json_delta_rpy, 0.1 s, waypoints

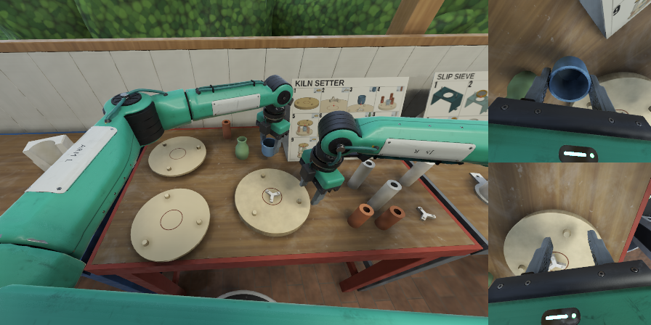R 441 -167 910, 0 1 -100, -95 -32 -1, 54. L 647 -62 899, 1 0 -100, -74 -67 -1, 57. Base. Camera 136 3 1346, 68 4 -73, 6 -100 0

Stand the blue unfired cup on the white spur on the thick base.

{"right": {"position": {"x": -21.8, "y": -86.9, "z": 16.3}, "rotation": {"roll": -0.3, "pitch": -0.1, "yaw": 0.3}}, "left": {"position": {"x": -84.2, "y": 2.7, "z": 20.3}, "rotation": {"roll": -0.2, "pitch": 0.1, "yaw": 0.2}, "grip": 0.47}, "base": {"forward": 0.3, "left": 0.4, "turn_left": 0.0}}
